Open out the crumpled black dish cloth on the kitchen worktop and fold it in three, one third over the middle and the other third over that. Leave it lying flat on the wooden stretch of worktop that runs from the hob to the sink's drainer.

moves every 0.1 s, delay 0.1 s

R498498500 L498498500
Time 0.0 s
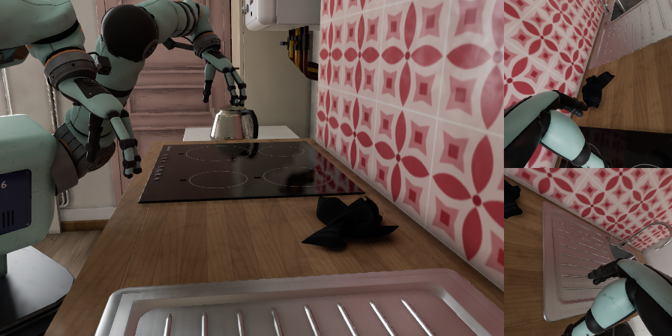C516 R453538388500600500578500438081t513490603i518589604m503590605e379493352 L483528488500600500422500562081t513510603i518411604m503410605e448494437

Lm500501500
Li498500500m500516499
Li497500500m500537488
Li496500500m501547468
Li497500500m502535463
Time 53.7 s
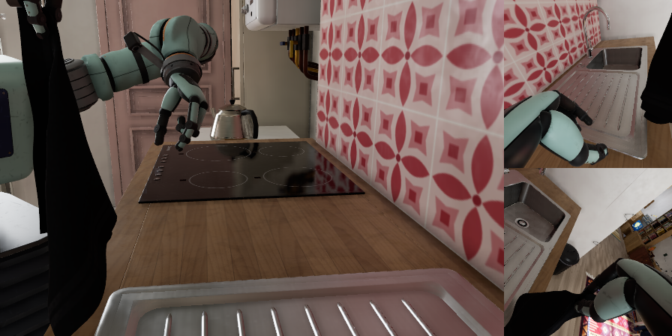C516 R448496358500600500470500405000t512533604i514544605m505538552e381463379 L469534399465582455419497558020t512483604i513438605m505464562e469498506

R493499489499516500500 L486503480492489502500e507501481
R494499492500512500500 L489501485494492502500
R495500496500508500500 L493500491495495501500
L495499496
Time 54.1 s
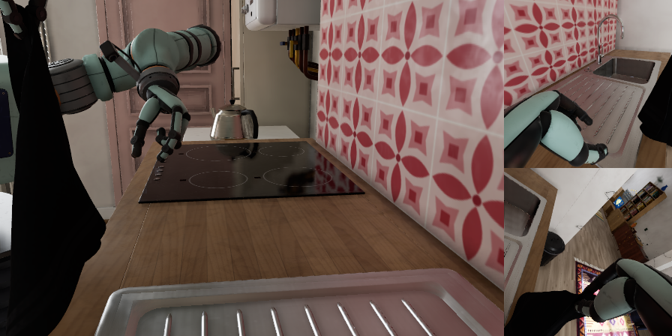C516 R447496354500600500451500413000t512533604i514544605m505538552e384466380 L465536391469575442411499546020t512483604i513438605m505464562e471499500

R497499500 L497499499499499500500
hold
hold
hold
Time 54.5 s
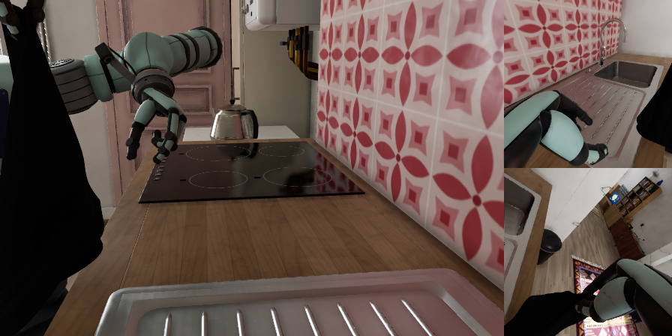C516 R446496354500600500449500414000t512533604i514544605m505538552e384466380 L464536390470574440411500545020t512483604i513438605m505464562e471499500

hold
R497499499
L499499500
R497499499
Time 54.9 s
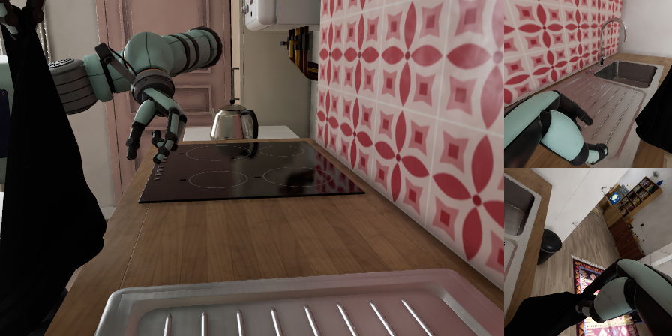C516 R446496354500600500449500414000t512533604i514544605m505538552e384466380 L464536390470574440411500545020t512483604i513438605m505464562e471499500

hold
hold
hold
hold
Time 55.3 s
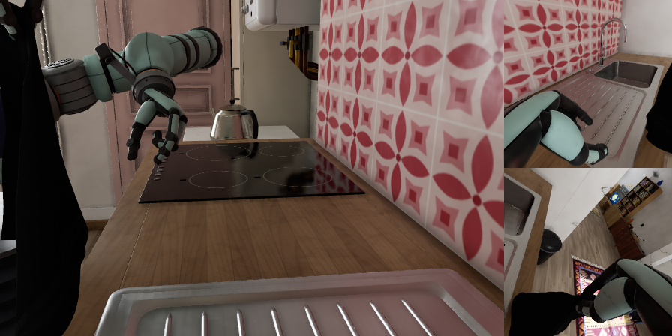C516 R446496354500600500449500414000t512533604i514544605m505538552e384466380 L464536390470574440411500545020t512483604i513438605m505464562e471499500

hold
hold
hold
hold
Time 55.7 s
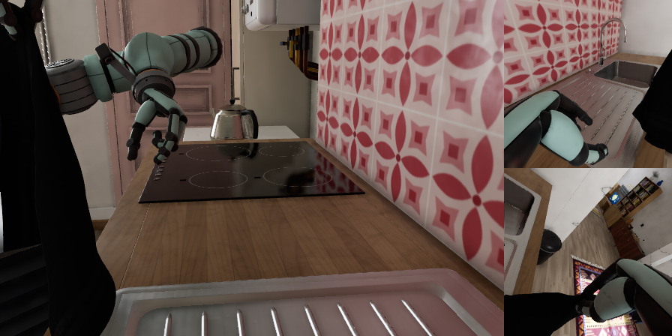C516 R446496354500600500449500414000t512533604i514544605m505538552e384466380 L464536390470574440411500545020t512483604i513438605m505464562e471499500

hold
hold
hold
hold
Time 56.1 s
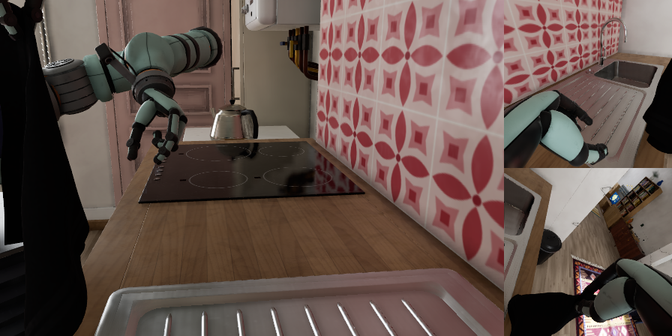C516 R446496354500600500449500414000t512533604i514544605m505538552e384466380 L464536390470574440411500545020t512483604i513438605m505464562e471499500

hold
hold
hold
hold
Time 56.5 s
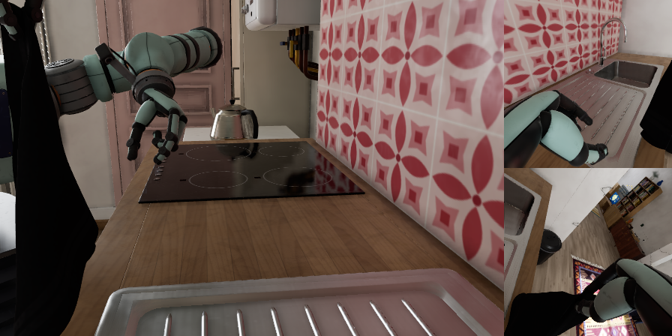C516 R446496354500600500449500414000t512533604i514544605m505538552e384466380 L464536390470574440411500545020t512483604i513438605m505464562e471499500

hold
hold
hold
hold
